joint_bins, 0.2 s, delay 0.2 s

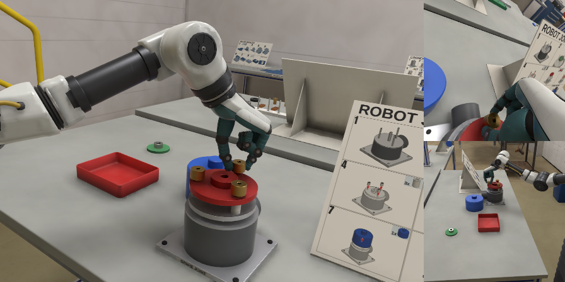R joints 52 41 60 21 -78 12, 565 -620 152, 1 2 -100, 83 -56 0, 9, tips 17 30 124, 15 64 125, 6 45 63, -10 43 56, -22 42 51. Torso joints 335. Base. Camera 79 -900 387, 77 54 -33, 60 -80 8

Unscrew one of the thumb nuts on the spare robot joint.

128 128 128 128 128 128 28 129 122 129 127 134 129 128 128 128 128 128 128 128 128 128 128 128 128 128
